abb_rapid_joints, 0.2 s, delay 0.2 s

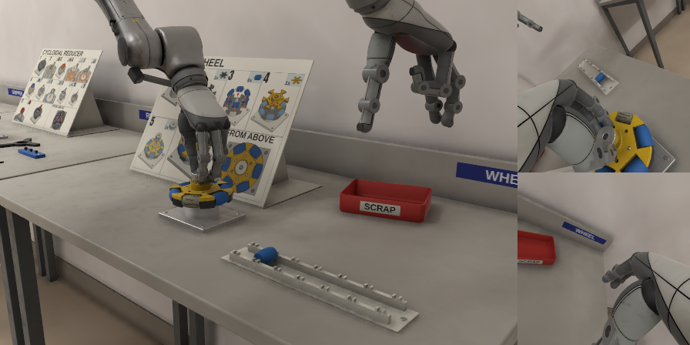R joints 67 57 -53 103 -125 80 -122, 652 -172 1015, 0 0 -100, 100 0 0, 104, tips 9 -10 133, 26 112 135, 7 113 135, -11 43 71. L joints 82 68 -109 130 70 -21 4, 491 151 884, -1 1 -100, -18 98 1, 22, tips 16 -32 134, 26 -70 135, 7 -70 134, -11 -47 60. Torso joints 731. Camera 243 -661 1114, 39 88 -26, 91 -40 0
T_ROB_R: MoveAbsJ [66.9,56.8,-52.8,103.1,-124.7,79.9,-122.3], vmax, fine, tool0;
T_ROB_R: g_MoveTo 103.7;
T_ROB_R: Set_thumb [8.8,-10.1,133.0];
T_ROB_R: Set_index [25.8,112.2,135.0];
T_ROB_R: Set_middle [6.5,112.7,135.3];
T_ROB_R: Set_ring [-10.8,43.4,71.4];
T_ROB_L: MoveAbsJ [82.3,68.5,-109.4,130.0,69.8,-20.7,3.7], vmax, fine, tool0;
T_ROB_L: g_MoveTo 22.1;
T_ROB_L: Set_thumb [15.5,-31.9,133.8];
T_ROB_L: Set_index [26.4,-70.5,135.4];
T_ROB_L: Set_middle [6.5,-70.0,134.3];
T_ROB_L: Set_ring [-10.7,-46.9,60.1];
Set_torso [730.6];

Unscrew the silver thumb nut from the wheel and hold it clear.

T_ROB_R: Set_thumb [8.8,-9.9,133.1];
T_ROB_R: Set_index [25.9,112.2,134.9];
T_ROB_R: Set_ring [-11.5,43.4,72.0];
T_ROB_L: MoveAbsJ [58.0,69.4,-88.3,136.1,29.9,-44.0,54.6], vmax, fine, tool0;
T_ROB_L: g_MoveTo 7.5;
T_ROB_L: Set_thumb [17.5,-64.8,119.8];
T_ROB_L: Set_index [23.0,-52.4,129.4];
T_ROB_L: Set_middle [6.0,-56.7,128.5];
T_ROB_L: Set_ring [-10.7,-47.0,60.1];
